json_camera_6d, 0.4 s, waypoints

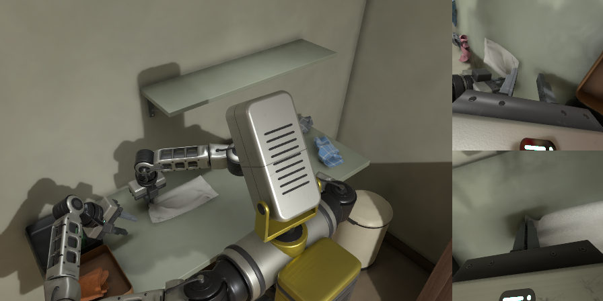R -265 176 1264, -9 68 73, 80 -38 46, 3. L -298 226 1116, 53 35 77, -59 81 4, 40. Base. Camera 917, 0 -80 -60
{"right": {"position": [-0.265, 0.176, 1.264], "rotation": [-0.593, -0.624, 0.509, 0.799, -0.382, 0.464], "gripper": 0.003}, "left": {"position": [-0.298, 0.226, 1.116], "rotation": [0.606, 0.475, -0.638, -0.590, 0.806, 0.040], "gripper": 0.040}, "base": [0.000, 0.000, 0.000]}

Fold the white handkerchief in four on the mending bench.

{"right": {"position": [-0.263, 0.176, 1.267], "rotation": [-0.595, -0.619, 0.512, 0.798, -0.377, 0.471], "gripper": 0.005}, "left": {"position": [-0.297, 0.225, 1.117], "rotation": [0.606, 0.475, -0.638, -0.590, 0.807, 0.040], "gripper": 0.040}, "base": [0.000, 0.000, 0.000]}
